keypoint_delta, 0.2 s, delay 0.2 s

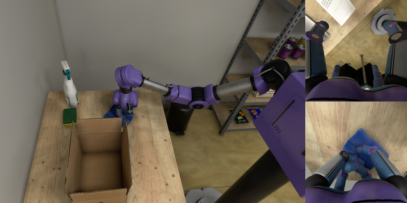R -27 910 739, 3 100 -2, -86 3 51, 0, tips 0 21 147, 17 -1 180, 0 -24 106, -15 0 180. L 352 642 -31, 0 100 0, -21 0 98, 195, tips 0 110 179, 110 0 179, 0 -110 179, -110 0 179. Camera 940, 10 73 68, 99 -13 0

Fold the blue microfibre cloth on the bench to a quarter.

R503498499500500500492500505t500507489i489501495m500499506r510500495 L500500500
